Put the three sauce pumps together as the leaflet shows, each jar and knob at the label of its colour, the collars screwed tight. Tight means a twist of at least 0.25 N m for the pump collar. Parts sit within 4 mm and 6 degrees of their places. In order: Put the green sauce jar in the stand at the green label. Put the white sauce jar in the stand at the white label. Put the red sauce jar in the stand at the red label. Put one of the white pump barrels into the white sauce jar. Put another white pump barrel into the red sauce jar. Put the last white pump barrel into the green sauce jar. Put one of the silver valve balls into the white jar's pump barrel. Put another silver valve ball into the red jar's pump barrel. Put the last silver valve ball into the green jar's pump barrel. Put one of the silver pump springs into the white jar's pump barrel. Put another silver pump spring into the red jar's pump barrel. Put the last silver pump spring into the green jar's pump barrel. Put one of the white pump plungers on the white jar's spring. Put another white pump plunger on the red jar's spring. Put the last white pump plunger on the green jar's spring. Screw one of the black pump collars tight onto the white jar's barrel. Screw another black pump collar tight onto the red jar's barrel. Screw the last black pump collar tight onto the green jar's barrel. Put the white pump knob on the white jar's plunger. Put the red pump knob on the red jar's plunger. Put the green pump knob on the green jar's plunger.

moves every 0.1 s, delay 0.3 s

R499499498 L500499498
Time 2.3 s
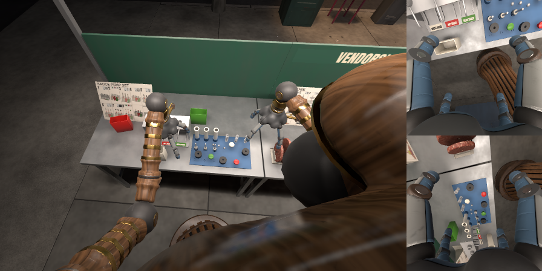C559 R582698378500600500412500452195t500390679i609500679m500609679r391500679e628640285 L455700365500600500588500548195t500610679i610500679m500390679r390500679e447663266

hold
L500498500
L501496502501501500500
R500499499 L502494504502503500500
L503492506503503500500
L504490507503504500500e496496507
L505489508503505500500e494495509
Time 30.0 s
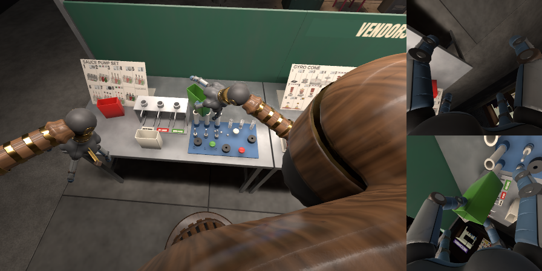C559 R500667405456570556424505435051t500465677i615500677m500535678r385500677e615646309 L367673330448585499502500400195t500610679i610500679m500390679r390500679e340595251

B503509491
B506519480
R498498498 B510529470
B514537462
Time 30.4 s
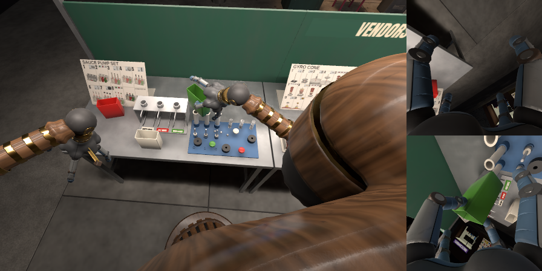C559 R500667405455570556424504435051t500465677i615500677m500535678r385500677e615646309 L367673330448585499502500400195t500610679i610500679m500390679r390500679e340595250

B517545454
B520551447
B522556441
B523559438
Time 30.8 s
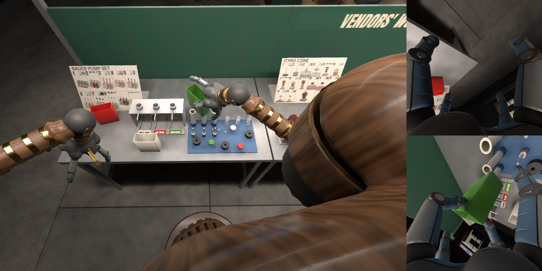C559 R499667405455570556425505435051t500465677i615500677m500535678r385500677e615646312 L366673330448585499502500400195t500610679i610500679m500390679r390500679e342595248

B524560436
B524560436
B523559437
B522556441
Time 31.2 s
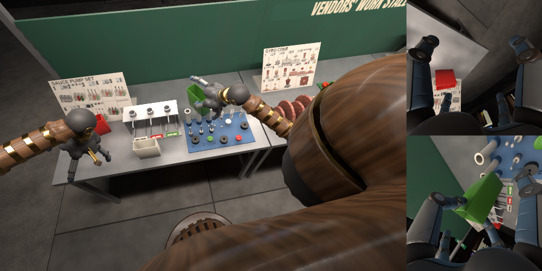C559 R500667406455570556424505435051t500465677i615500677m500535678r385500677e616646313 L367673331448585499502500400195t500610679i610500679m500390679r390500679e343595248

B520552446
B518546451
B515539459
B511530468
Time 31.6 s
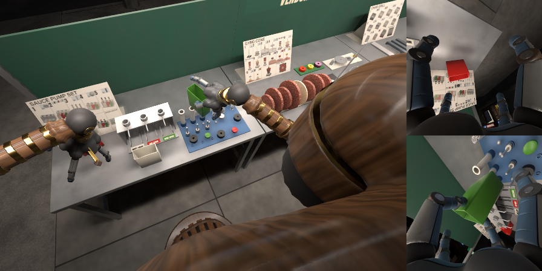C559 R501667405456570556425505435051t500465677i615500677m500535678r385500677e617646312 L368673331448585499502500400195t500610679i610500679m500390679r390500679e344595249

B507521477
B504512487
hold
hold
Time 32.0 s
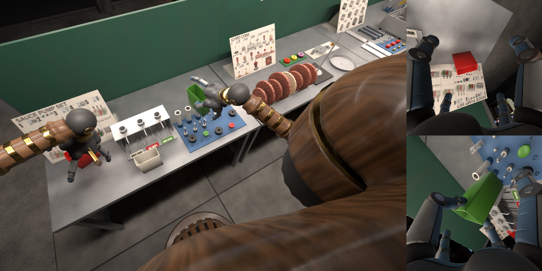C559 R501667405456570556424505435051t500465677i615500677m500535678r385500677e617646310 L368673330448585499502499400195t500610679i610500679m500390679r390500679e343594250

hold
hold
hold
hold
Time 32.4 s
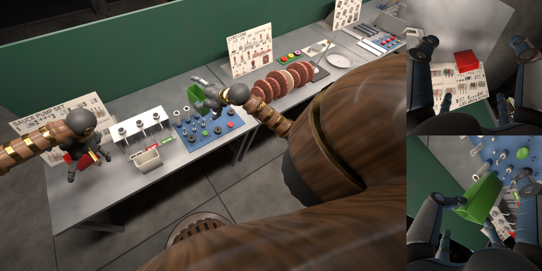C559 R501667405455570556424505435051t500465677i615500677m500535678r385500677e615646309 L367673330448585499502500400195t500610679i610500679m500390679r390500679e340595251

hold
hold
hold
R493499489
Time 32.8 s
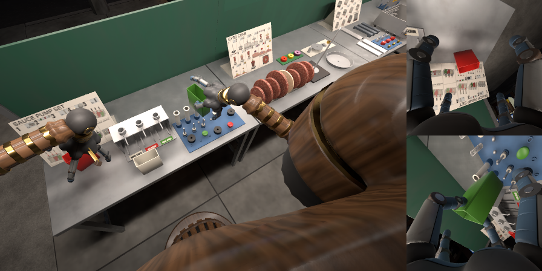C559 R501667405455570556424505435051t500465677i615500677m500535678r385500677e615646309 L367673330448585499502500400195t500610679i610500679m500390679r390500679e341595251

R484501478501501501500e496503500
R477507469501502501500e502495508
R472514462501502501500m500467482e505489516
R472520461502502502500e502489518
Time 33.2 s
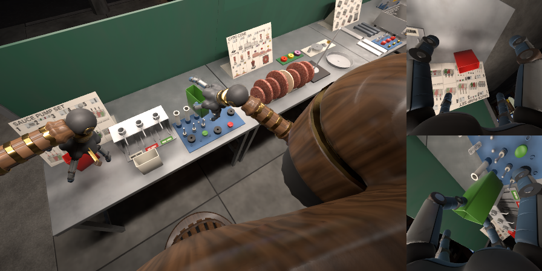C559 R498667402455569557424504435051t500465677i615500677m500535678r385500677e614646308 L367673330448585499502500400195t500610679i610500679m500390679r390500679e340595251

R474524462502502502500e498492519
R475527462501503503500e491501512
R475528462502504504500e484508507
R475529463502504503500e481510508
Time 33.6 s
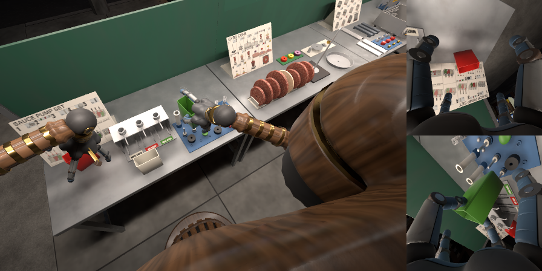C559 R486674387456567560422504438051t500465677i615500677m500535678r385500677e616643313 L367673330448585499502500400195t500610679i610500679m500390679r390500679e341594251

R477531465502503502500e478513506
R478532466501503502500e476518497
R478532465501503503500e475516502
R478531466502503503500e473517500
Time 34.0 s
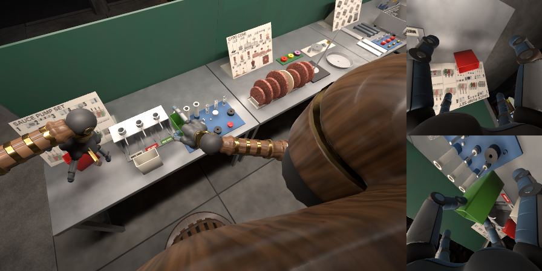C559 R475688371457563565418502443051t500465677i615500677m500535678r385500677e611646317 L367673330448585499502500400195t500610679i610500679m500390679r390500679e341595251

R480530470502503502500
R487528479
R493524488
R498514496
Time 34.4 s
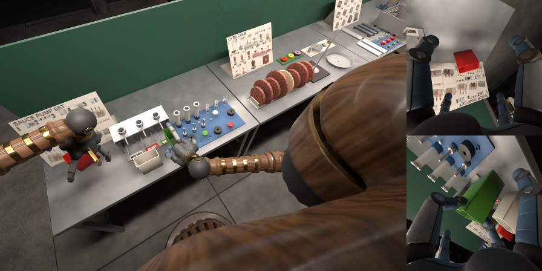C559 R465702356458559568415500447051t500465677i615500677m501535678r385500677e600653316 L367673330448585499502500400195t500610679i610500679m500390679r390500679e341594251

R501505499
hold
hold
hold
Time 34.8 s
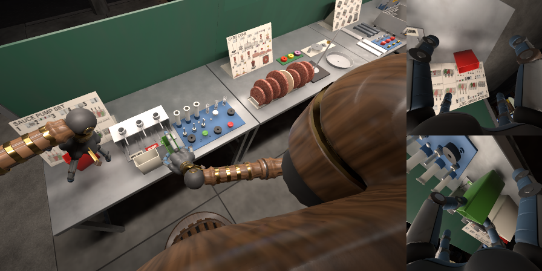C559 R462711352459559569414501448051t500465677i615500677m501535678r385500677e595657313 L368673330448585499502500400195t500610679i610500679m500390679r390500679e341594251

R499501504502501502500
R498503509504501504500e497500502
R496503511
R495502511501500501500
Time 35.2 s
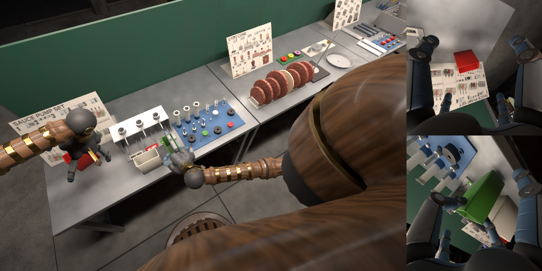C559 R462711352458559569414500448051t500465677i615500677m501535678r385500677e595657314 L367673330448585499502500400195t500610679i610500679m500390679r390500679e341594251

R494501511
R494501511499500499500
R494501511498500499500
R493499511497500499500
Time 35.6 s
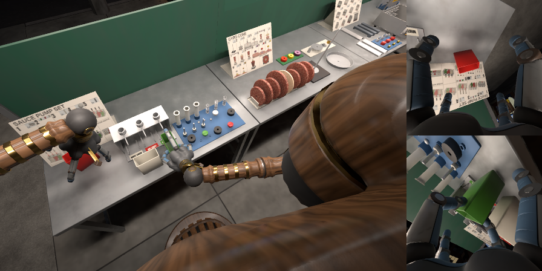C559 R460713358457555571414499449051t500465677i615500677m501535678r385500677e593658314 L367673330448585499502500400195t500610679i610500679m500390679r390500679e341595251

R493497511497500498500
R494496511497500498500
R496496507
R499498503e497502498
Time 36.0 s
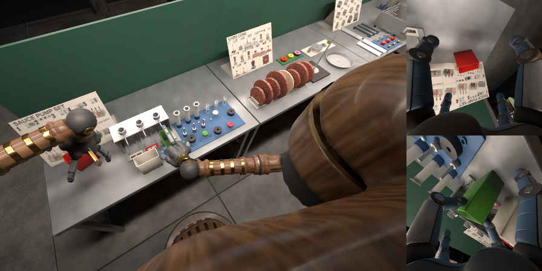C559 R457713363459559569414499449051t500465677i615500677m501535678r385500677e590659316 L368673330448585499502500400195t500610679i610500679m500390679r390500679e341595251

Rm498467482e498502497
hold
hold
hold
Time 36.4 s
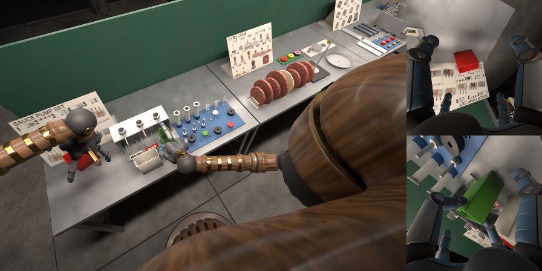C559 R455713366460561568414499449051t500465677i615500677m501535678r385500677e587659316 L368673330448585499502500400195t500610679i610500679m500390679r390500679e341594251

hold
hold
R501499500
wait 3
R497497506498499499500
R493495514496499497500
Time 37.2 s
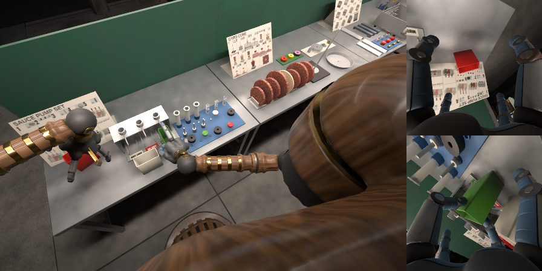C559 R455713366459561568414499449051t500465677i615500677m500535678r385500677e587659316 L368673330448585499502500400195t500610679i610500679m500390679r390500679e341594251

R490495519497499498500
R488496522498499499500e484504504
R486497525
R485497527
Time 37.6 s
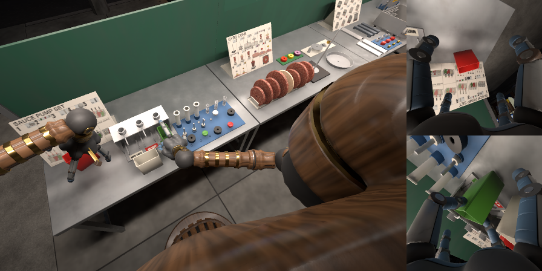C559 R453712370461565565414500448051t500465677i615500677m499535678r385500677e585660318 L367673330448585499502500400195t500610679i610500679m500390679r390500679e341595251

R484497529
R484498528
R486498524
R488498519
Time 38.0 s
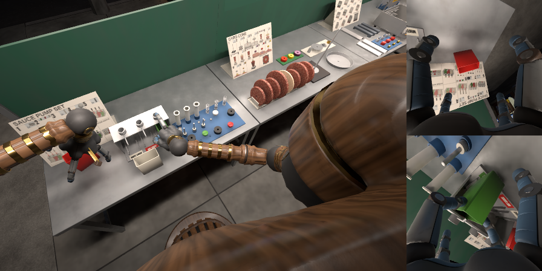C559 R447711381461567564415500448051t500465677i615500677m499535678r385500677e578661320 L368673330448585499502500400195t500610679i610500679m500390679r390500679e341594251

R491498516
R493498513
R497498508m500467482
R499499502
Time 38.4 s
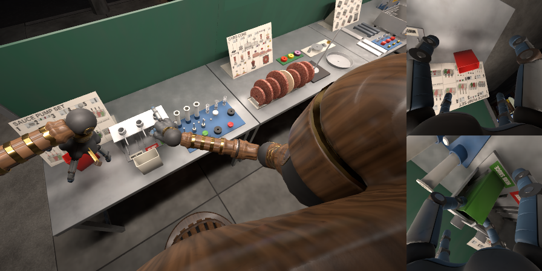C559 R439711393461567564415500448051t500465677i615500677m499535678r385500677e570661324 L368673330448585499502500400195t500610679i610500679m500390679r390500679e341594251

hold
hold
R501499500500500500500
hold
